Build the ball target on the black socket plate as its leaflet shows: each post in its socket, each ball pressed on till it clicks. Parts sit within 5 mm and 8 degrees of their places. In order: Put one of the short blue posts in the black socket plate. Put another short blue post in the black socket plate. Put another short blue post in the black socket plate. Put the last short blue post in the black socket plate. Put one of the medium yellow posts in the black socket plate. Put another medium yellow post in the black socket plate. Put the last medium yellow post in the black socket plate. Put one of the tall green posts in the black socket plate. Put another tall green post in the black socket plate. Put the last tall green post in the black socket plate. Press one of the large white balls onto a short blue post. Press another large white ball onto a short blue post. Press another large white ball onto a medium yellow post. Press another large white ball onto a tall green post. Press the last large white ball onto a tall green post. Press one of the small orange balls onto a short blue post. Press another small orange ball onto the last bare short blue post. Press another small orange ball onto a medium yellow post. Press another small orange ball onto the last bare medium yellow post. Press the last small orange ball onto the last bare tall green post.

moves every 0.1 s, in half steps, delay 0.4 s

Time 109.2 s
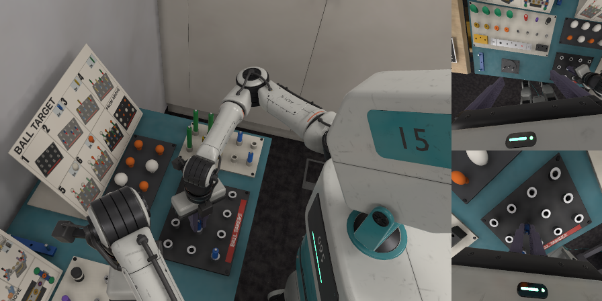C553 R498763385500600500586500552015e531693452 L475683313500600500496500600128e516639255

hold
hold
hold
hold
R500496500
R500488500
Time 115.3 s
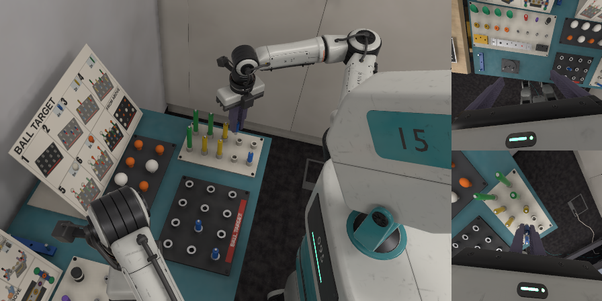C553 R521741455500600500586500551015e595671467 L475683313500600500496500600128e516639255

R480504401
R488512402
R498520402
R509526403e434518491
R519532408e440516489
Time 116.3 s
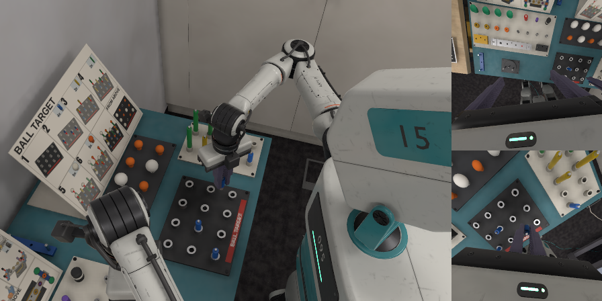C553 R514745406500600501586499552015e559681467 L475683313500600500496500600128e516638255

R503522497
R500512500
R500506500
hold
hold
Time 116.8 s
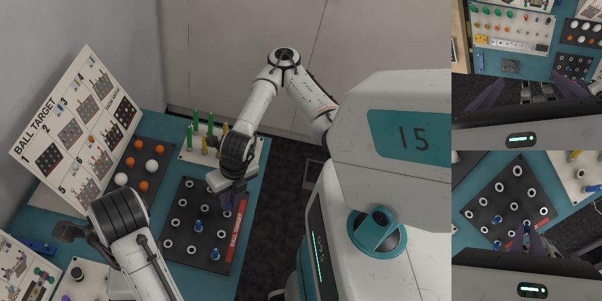C553 R518754396500600500585500552015e551686464 L475683313500600500496500600128e516639255

hold
R498502501
R498506504
R500508503
R498508501
R500510500
R500510500
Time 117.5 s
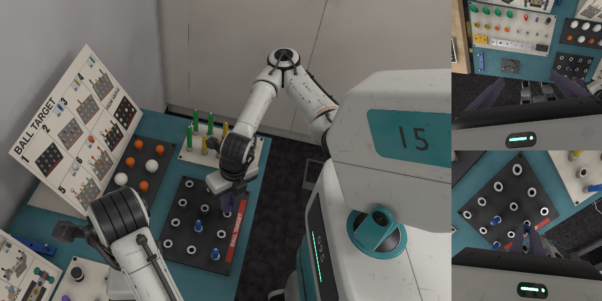C553 R518756396500600500585500552015e551687464 L475683313500600500496500600128e516639255

R500510500
R500510500
R500510500
R500510500
R500510500
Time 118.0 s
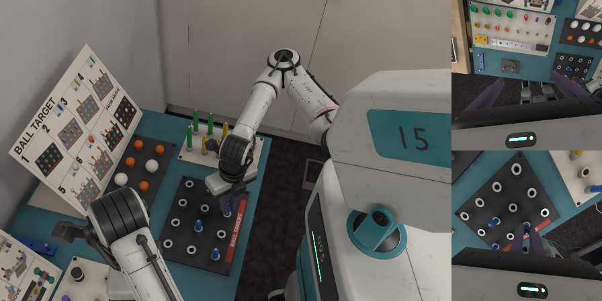C553 R518758397500600500585500552015e551687464 L475683313500600500496500600128e516639255

R500508500
R500508500
R500510500
R500508500
hold
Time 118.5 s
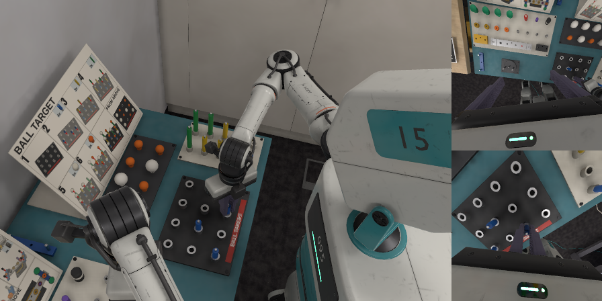C553 R518761397500600500585500552015e551688464 L475683313500600500496500600128e516639255

hold
R500500500
hold
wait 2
R500500500500500500515
hold
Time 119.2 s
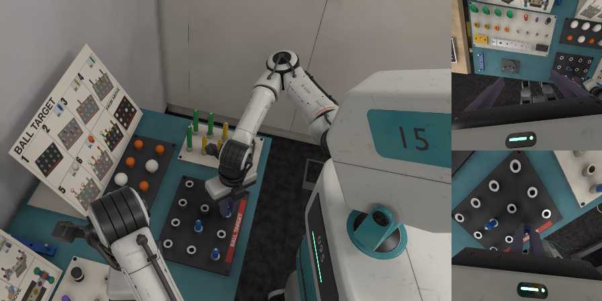C553 R518763397500600500585500552015e551689464 L475683313500600500496500600128e516639255

hold
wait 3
R500496500
R500488500
R498476501
R498458501
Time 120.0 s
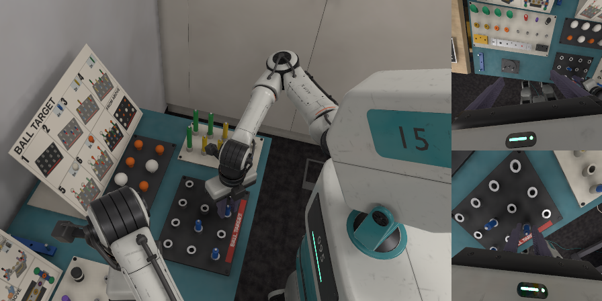C553 R518763397500600500585500552030e551689464 L475683313500600500496500600128e516639255

R500448513
R497452541
R495464568
R501472584500502500500
R510478589
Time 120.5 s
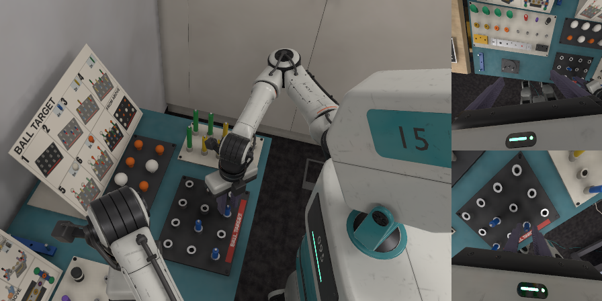C553 R518756397500600500585500552030e552687464 L475683313500600500496500600128e516639255

R519484590
R529488587
R538492585
R545498579e594472483
R549504571
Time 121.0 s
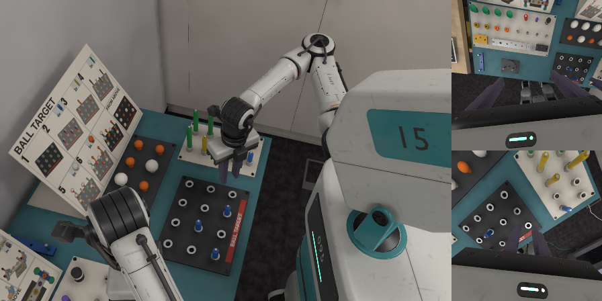C553 R519747418500600499586501551030e571677469 L475683313500600500496500600128e516639255

R548510559503500500500
R541518544
R528522529
R514524514
R505520503
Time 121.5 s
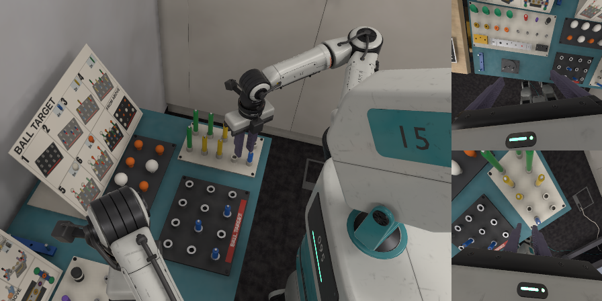C553 R531746439499600499586501551030e599668466 L475683313500600500496500600128e516639255

R500512500
R500506500
hold
hold
R499510498
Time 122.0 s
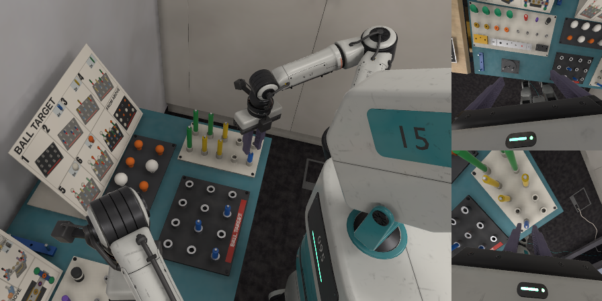C553 R536752444500600500586500551030e607665462 L475683313500600500496500600128e516639255

R499522498
R500532500
R500536500
R502534499e488510504
R500528500
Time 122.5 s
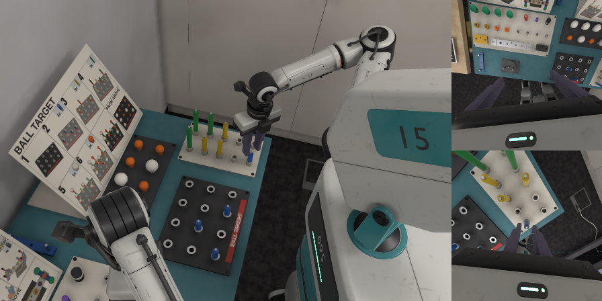C553 R536755444500600500586500551030e605665463 L475683313500600500496500600128e516639255

R497518500
R500510500
hold
hold
R500500500
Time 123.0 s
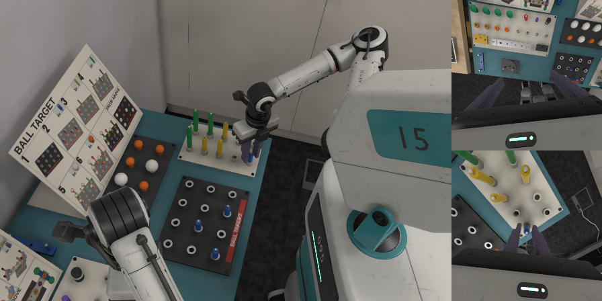C553 R536762444500600500586500551030e603666464 L475683313500600500496500600128e516639255

hold
R500500500500500500471
hold
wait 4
R500498500
R500490500
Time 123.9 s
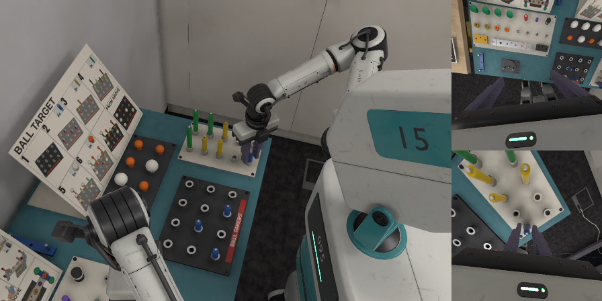C553 R536763444500600500586500551021e602666464 L475683313500600500496500600128e516639255

R500478500
R497460497
R492450491
R478456469
R461470444499500498500
R452482428
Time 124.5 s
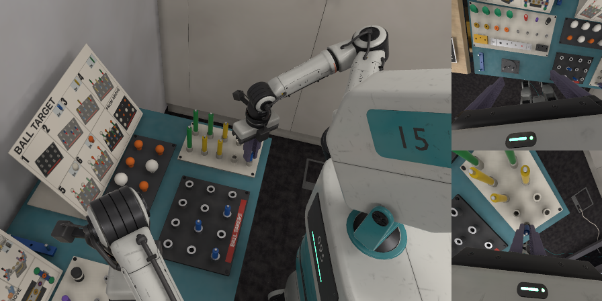C553 R536760444500600500586500551015e604665463 L475683313500600500496500600128e516639255

R458490419
R466496417
R477502421
R487510433
R493516449
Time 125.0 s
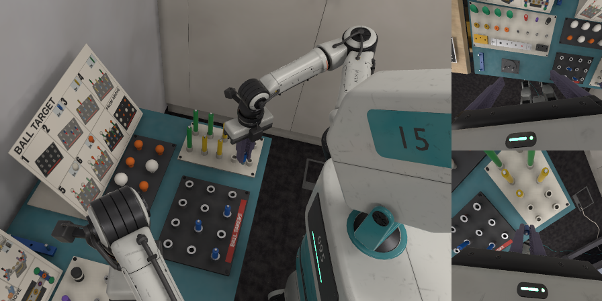C553 R528751433500600500586500551015e593669467 L475683313500600500496500600128e516639255

R496520470
R498522488
R500516497
R501508502
hold
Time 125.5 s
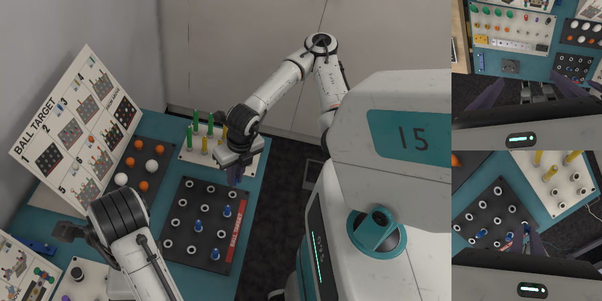C553 R522753413500600500586500551015e571678469 L475683313500600500496500600128e516639255

hold
R500500500
hold
hold
R500504500
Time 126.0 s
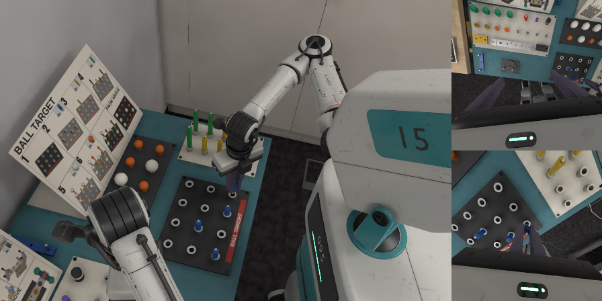C553 R522756413500600500586500551015e571678469 L475683313500600500496500600128e516639255

R498508501
R498510501
R500510500
R500510500
R500510500
R500508500
R500508500
R500510500
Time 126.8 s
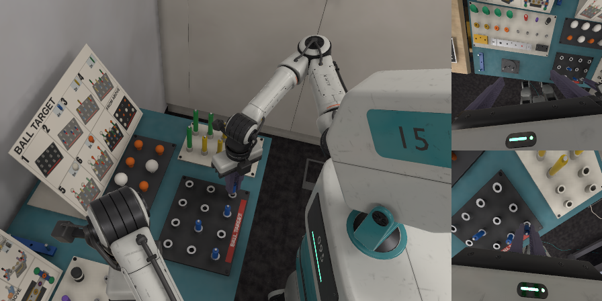C553 R522758413500600500586500551015e570679469 L475683313500600500496500600128e516639255

R500510500
R500510500
R500508500
R500508500
R500510500
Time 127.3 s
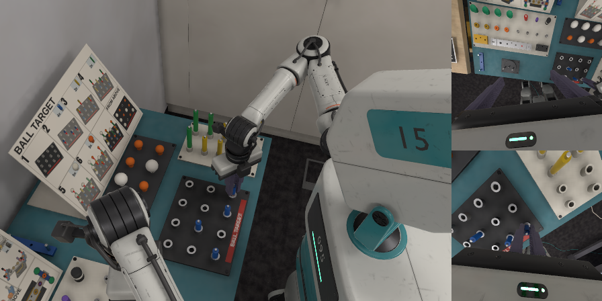C553 R522760413500600500586500551015e570679469 L475683313500600500496500600128e516639255

hold
hold
hold
R500500500
hold
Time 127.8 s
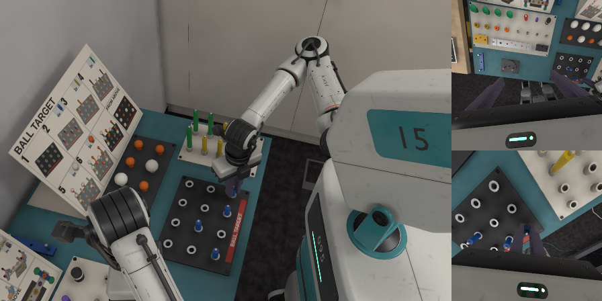C553 R522763413500600500586500551015e569680469 L475683313500600500496500600128e516639255

hold
hold
R500500500500500500515
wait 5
R500496500
R500488500
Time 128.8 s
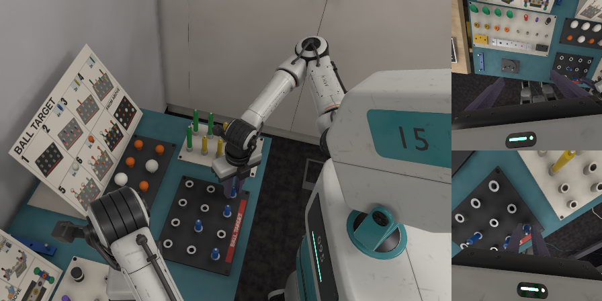C553 R522763413500600500586500551030e569680469 L475683313500600500496500600128e516639255

R498474501
R497456503
R491446515
R477448539
R465454562
R463462578
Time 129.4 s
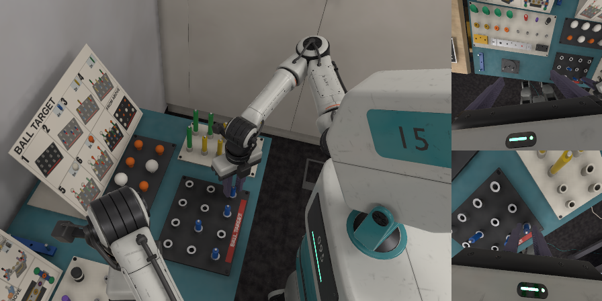C553 R522758413500600500586500551030e571679469 L475683313500600500496500600128e516639255

R470468588
R479472592
R487476595
R495482599
R504488597
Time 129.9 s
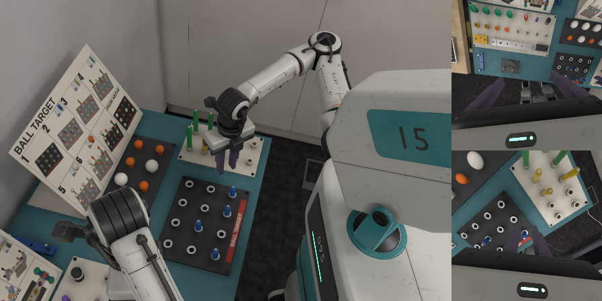C553 R515746425500600500586500551030e576675469 L475683313500600500496500600128e516639255

R510494592e533494497
R515502580
R516510564
R513516546
R506522523
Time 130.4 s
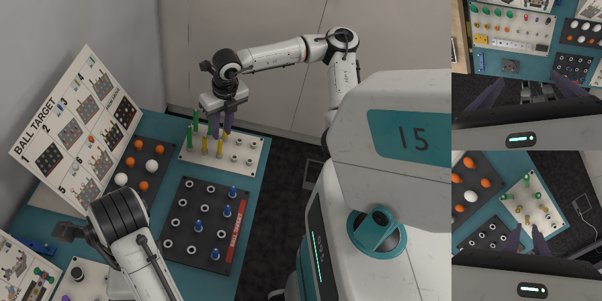C553 R513740454500600499586500552030e587671468 L475683313500600500496500600128e516639255

R502520509
R500514500
R500508500
hold
hold
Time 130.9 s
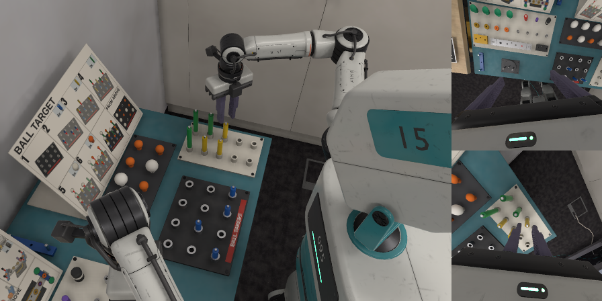C553 R516744467500600499586500552030e591670468 L475683313500600500496500600128e516639255

R500512497
R500526497
R502542499
R500550500
R500546500
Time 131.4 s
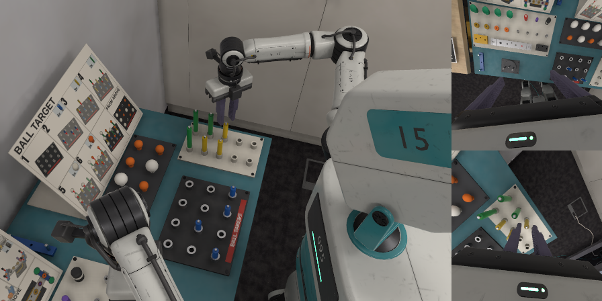C553 R516746467500600500586500551030e591670468 L475683313500600500496500600128e516639255

R500538500
R500526500
R500514500
hold
hold
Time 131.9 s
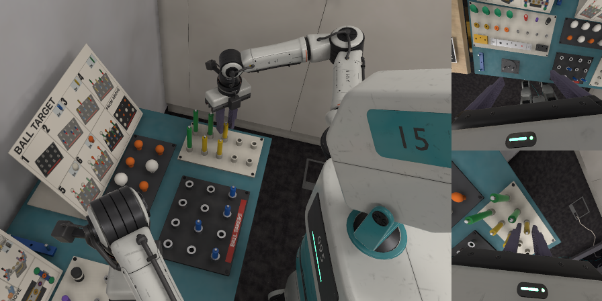C553 R516757467500600500586500551030e589670468 L475683313500600500496500600128e516639255

hold
R500500500500500500471
hold
hold
hold
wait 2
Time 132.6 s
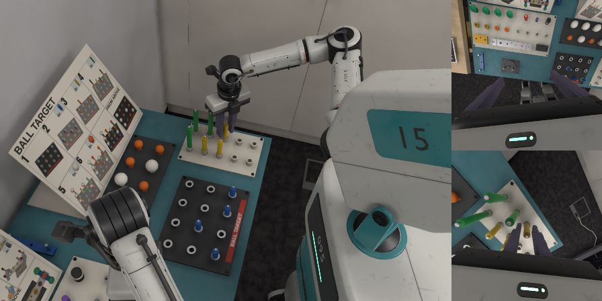C553 R516760467500600500586500551030e588670468 L475683313500600500496500600128e516639255

R500492500
R500480500
R500464500
R500446497e512502498
R497432487e514504499
R493422469
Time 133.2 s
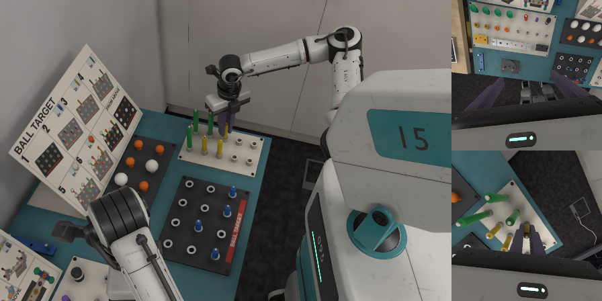C553 R516759467500600500586500551015e588670468 L475683313500600500496500600128e516639255

R489426448
R483438424
R480454408
R478468399
R477480395
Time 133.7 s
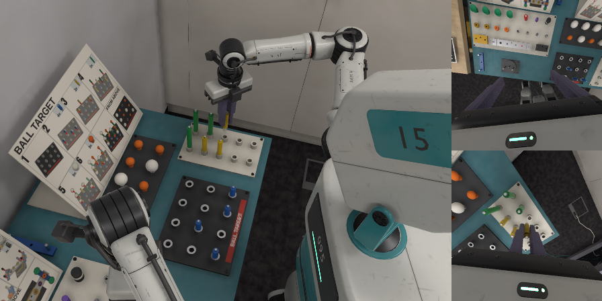C553 R515742462500600500586500551015e590670468 L475683313500600500496500600128e516639255

R477488395
R477496395
R478502392
R478508392e403528481
R477512395e403522472
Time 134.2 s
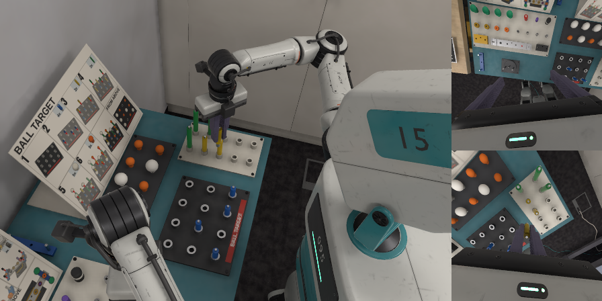C553 R509732436500600501586499551015e578674469 L475683313500600500496500600128e516639255

R477516395
R477520395
R479524397
R478530399
R479534404
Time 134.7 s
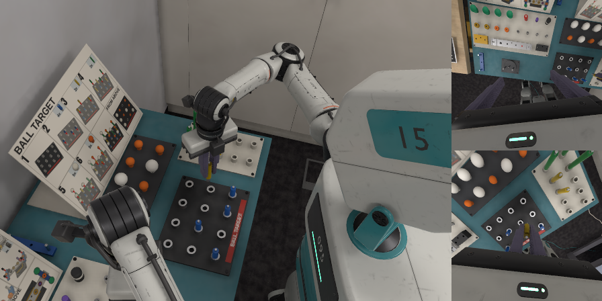C553 R503733407500600501586499552015e551682465 L475683313500600500496500600128e516639255

R480538411
R484542426
R489542445
R494538467
R497532487
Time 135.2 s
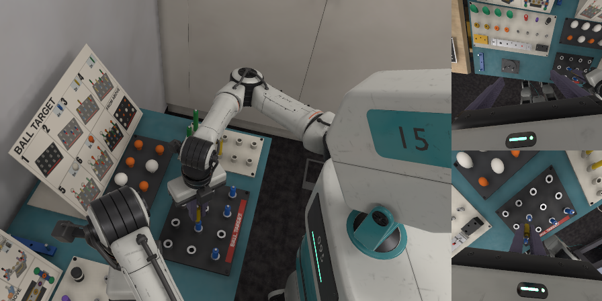C553 R497741379501600501586499552015e525690448 L475683313500600500496500600128e516639255

R499522496
R500512500
R500506500
hold
hold
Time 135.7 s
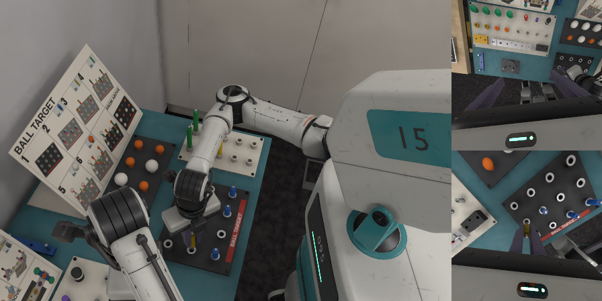C553 R494752368500600500586500552015e518697438 L475683313500600500496500600128e516639255

hold
R498502501
R500506503
R500510503
R498510501
R498508501
R498508501
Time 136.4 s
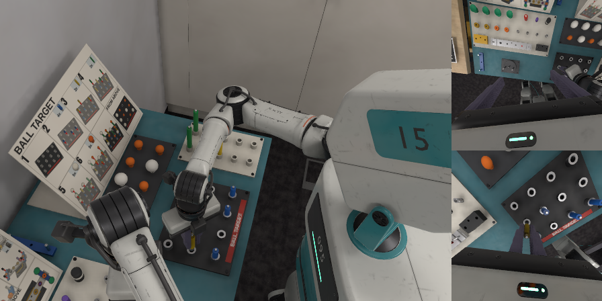C553 R494753368500600500586500552015e518697438 L475683313500600500496500600128e516639255

R500510500
R500510500
R500510500
R500510500
R500510500
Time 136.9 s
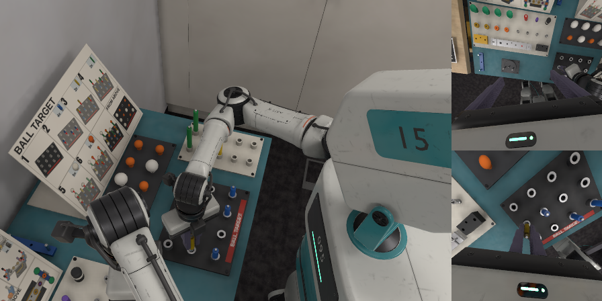C553 R494756369500600500586500552015e519699439 L475683313500600500496500600128e516639255

R500508500
R500508500
R500510500
R500508500
hold
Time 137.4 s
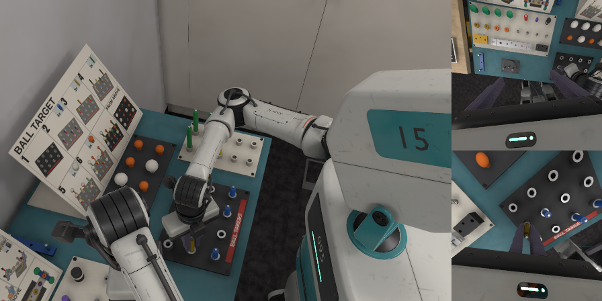C553 R494759369500600500586500552015e519700439 L475683313500600500496500600128e516639255

hold
R500500500
hold
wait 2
R500500500500500500515
hold
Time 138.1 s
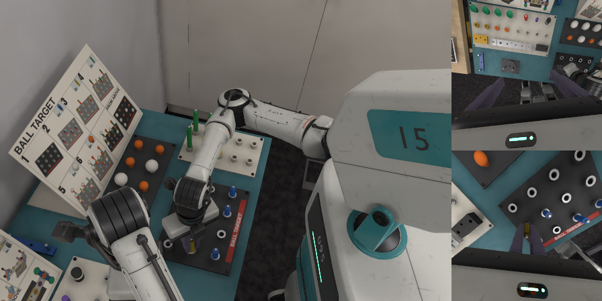C553 R494760369500600500586500552015e520700439 L475683313500600500496500600128e516639255

hold
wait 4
R500492500
R500482500
R500464500
R500446500
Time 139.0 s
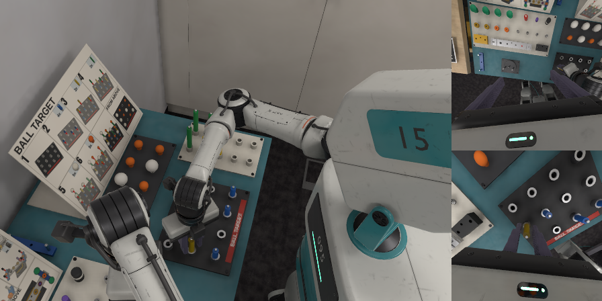C553 R494760369500600500586500552030e520700439 L475683313500600500496500600128e516639255

R502432509e493458508
R502424519e498440517
R503434549
R504454579
R507472595
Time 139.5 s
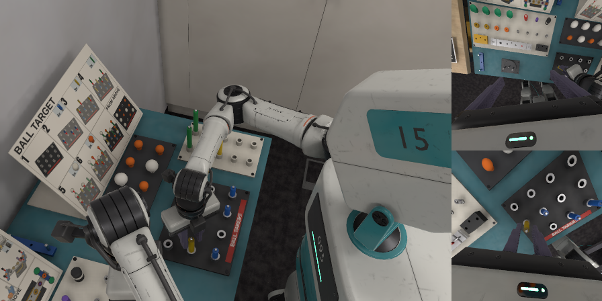C553 R494750369500600500586500552030e518697439 L475683313500600500496500600128e516639255

R506482600
R506488600
R506492600
R507496602
R507500602
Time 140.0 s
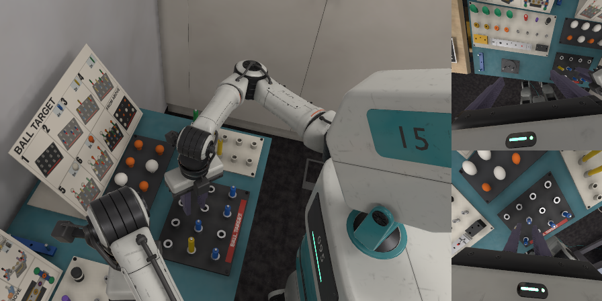C553 R495736387500600500586500552030e527686451 L475683313500600500496500600128e516639255

R504502602
R504504602
R506508600
R506512600
R505514596
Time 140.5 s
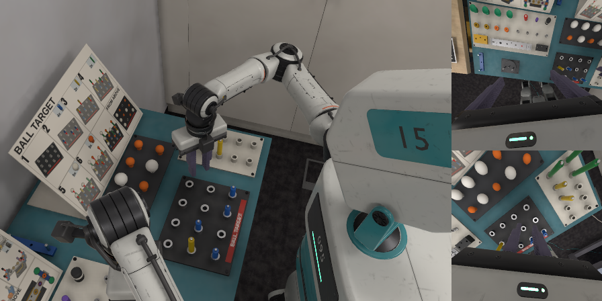C553 R498735418500600499586500552030e554681466 L475683313500600500496500600128e516639255

R506518587
R505522573
R504526556
R502526534501500502500
R501524514
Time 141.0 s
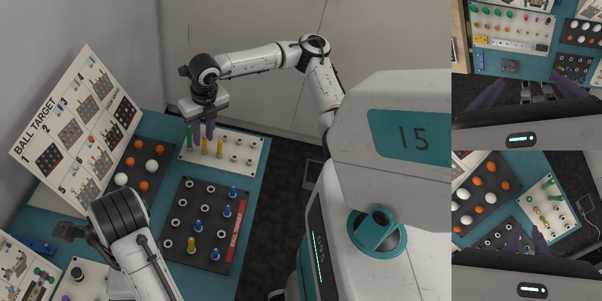C553 R499739445500600499586500552030e570677469 L475683313500600500496500600128e516639255

R500516503
R500510500
R499506498
hold
hold
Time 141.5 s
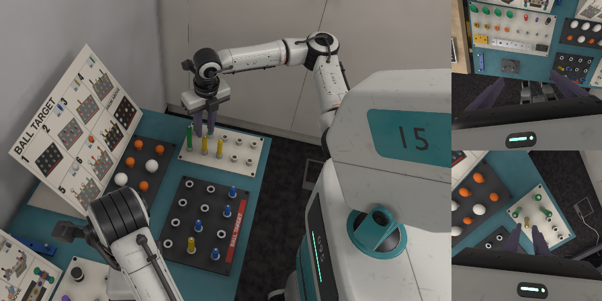C553 R500745453500600500586500552030e574676469 L475683313500600500496500600128e516639255

R500512500
R500526500
R500542500
R500550500
R500546500
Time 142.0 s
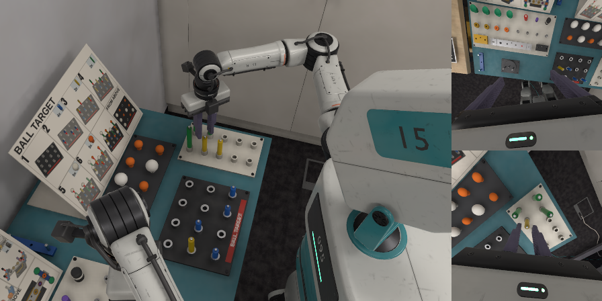C553 R500746453500600500586500552030e573676469 L475683313500600500496500600128e516639255

R500538500
R500526500
R500514500
hold
hold
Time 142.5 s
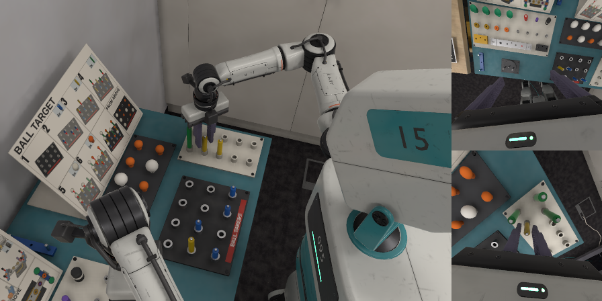C553 R500758453500600500586500552030e572677469 L475683313500600500496500600128e516639255

hold
R500500500500500500470
hold
hold
hold
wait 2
